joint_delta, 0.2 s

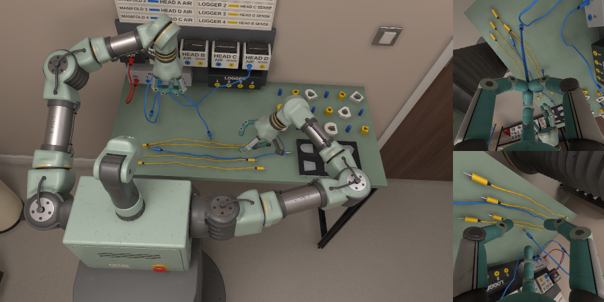R joints 83 78 -76 115 146 -92 -27, 388 -302 1001, 0 55 -84, 0 84 55, 59, tips 0 -37 147, 33 19 146, -32 19 147. L joints 114 5 -84 77 -114 128 29, 473 -41 1154, 0 0 -100, 100 -1 0, 2, tips 0 9 133, 7 -5 133, -8 -6 133. Torso joints 346. Base. Camera -302 -198 2035, 53 -3 -85, 2 -100 5

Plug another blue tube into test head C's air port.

R500500500500500500500499t500500500i500500500m500500500 L550502508498525536487498t500495497i495504496m504503497 B500500500
